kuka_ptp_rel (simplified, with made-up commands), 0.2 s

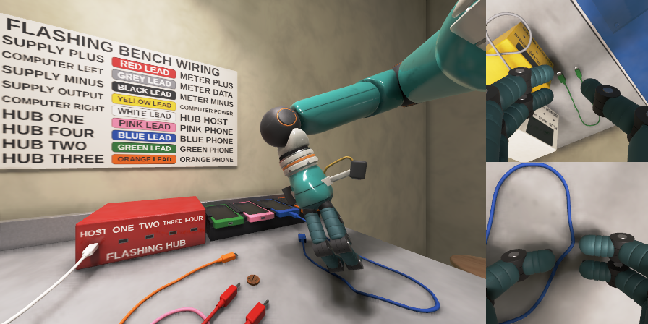R joints 75 105 -63 141 107 -90 -48, 221 -344 40, -44 -10 -89, -23 97 0, 18, tips 0 -18 129, 12 17 130, -12 17 130. L joints 102 129 -57 127 -68 91 144, 336 436 235, 19 9 -98, -44 90 0, 24, tips 0 21 146, 12 -20 147, -12 -20 147. Torso joints 405. Base. Head -45 0. Camera 162 -64 186, 71 -71 0, -71 -71 0

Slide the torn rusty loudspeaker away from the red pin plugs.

R: PTP_REL {A1 1.52, A2 1.18, A3 1.60, A4 -1.00, A5 2.51, A6 -0.24, A7 1.76}
R: GRIP(18.2)
R: SET_thumb({thumb_x 0.0, thumb_y -1.1, thumb_z 0.4})
L: GRIP(23.6)
